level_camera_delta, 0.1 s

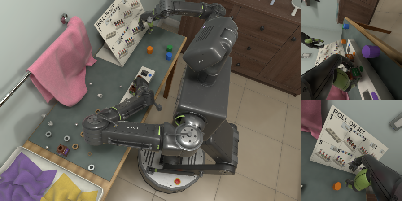R 26 853 941, 0 100 -1, -77 1 64, 33, tips 15 23 124, 23 71 125, 6 71 125, -10 41 66, -21 39 60. L -27 987 623, -58 77 25, -40 0 -92, 33, tips 14 -22 124, 23 -69 125, 6 -69 125, -10 -43 56, -22 -42 51. Base. Camera 1836, 5 87 49, 100 -6 0

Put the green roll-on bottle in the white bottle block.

R500500500500500500501t500500500i500500500m500500501r500500500l500499500 L499501499500500500505t500504500i501496500m500496500r500500500l501501501
